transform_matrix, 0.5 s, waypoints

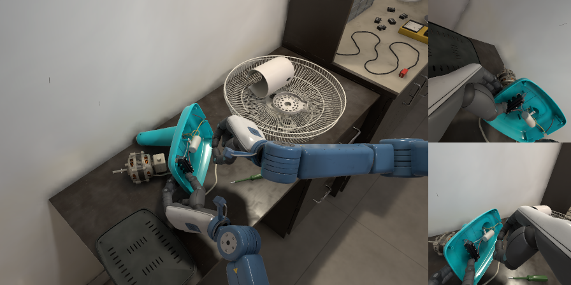R 749 -57 893, 52 22 -82, 66 -72 23, 0, tips 24 54 154, 27 75 157, 9 62 101, -14 58 90, -30 56 81. L 775 45 816, 76 -63 -17, -56 -76 32, 17, tips 22 -49 175, 33 -86 177, 9 -87 177, -14 -61 80, -32 -59 72. Camera 324 402 1636, 45 -48 -75, -72 -69 2
right matrix: 0.541 0.657 0.525 0.749 0.659 -0.719 0.220 -0.057 0.522 0.227 -0.822 0.893; gripper: 0.000; thumb: 0.024 0.054 0.154; index: 0.027 0.075 0.157; middle: 0.009 0.062 0.101; ring: -0.014 0.058 0.090; little: -0.030 0.056 0.081
left matrix: 0.335 -0.560 0.758 0.775 0.148 -0.763 -0.630 0.045 0.930 0.323 -0.173 0.816; gripper: 0.017; thumb: 0.022 -0.049 0.175; index: 0.033 -0.086 0.177; middle: 0.009 -0.087 0.177; ring: -0.014 -0.061 0.080; little: -0.032 -0.059 0.072

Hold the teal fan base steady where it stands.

right matrix: 0.595 0.592 0.543 0.771 0.606 -0.775 0.180 -0.011 0.527 0.222 -0.820 0.885; thumb: 0.025 0.055 0.154; index: 0.027 0.074 0.157; middle: 0.009 0.062 0.102; ring: -0.014 0.057 0.091
left matrix: 0.335 -0.557 0.760 0.776 0.148 -0.765 -0.626 0.045 0.930 0.323 -0.174 0.816; gripper: 0.002; thumb: 0.023 -0.057 0.173; index: 0.032 -0.083 0.176; middle: 0.009 -0.085 0.176; ring: -0.014 -0.061 0.079; little: -0.031 -0.059 0.072
